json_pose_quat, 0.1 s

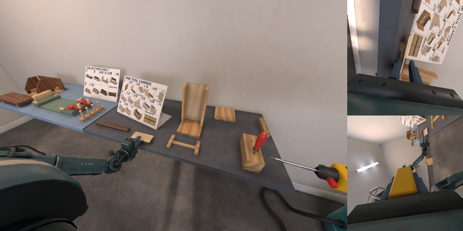R 377 -265 301, 1 100 0, 0 0 -100, 42. L 509 426 24, 98 6 -17, 17 1 98, 20. Base. Head 23 34. Camera 111 34 556, 76 32 -57, 39 -92 0
{"right": {"position": [0.377, -0.265, 0.301], "rotation": [0.706, -0.708, 0.003, -0.001], "gripper": 0.042}, "left": {"position": [0.509, 0.426, 0.024], "rotation": [0.440, 0.523, 0.559, 0.468], "gripper": 0.020}, "base": [0.000, 0.000, 0.000], "head": [0.400, 0.602]}

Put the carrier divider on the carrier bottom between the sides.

{"right": {"position": [0.376, -0.265, 0.302], "gripper": 0.032}, "left": {"position": [0.513, 0.427, 0.023]}}
